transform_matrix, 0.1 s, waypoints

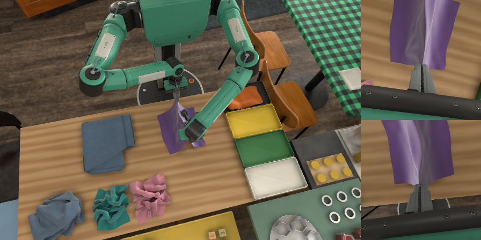R 424 -65 159, 26 1 -96, 3 -100 0, 3. L 640 -60 162, -26 -1 -97, -2 100 0, 3. Base. Camera 1034 -239 1293, -39 13 -91, 25 97 3
right matrix: 0.965 0.026 0.262 0.424 0.025 -1.000 0.006 -0.065 0.262 0.001 -0.965 0.159; gripper: 0.003
left matrix: -0.966 -0.022 -0.259 0.640 -0.022 1.000 -0.006 -0.060 0.259 0.000 -0.966 0.162; gripper: 0.003
base: 0.000 0.000 0.000

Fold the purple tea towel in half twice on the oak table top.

right matrix: 0.966 0.031 0.256 0.425 0.030 -1.000 0.009 -0.065 0.256 -0.001 -0.967 0.212
left matrix: -0.965 -0.025 -0.261 0.640 -0.024 1.000 -0.007 -0.059 0.262 -0.001 -0.965 0.215
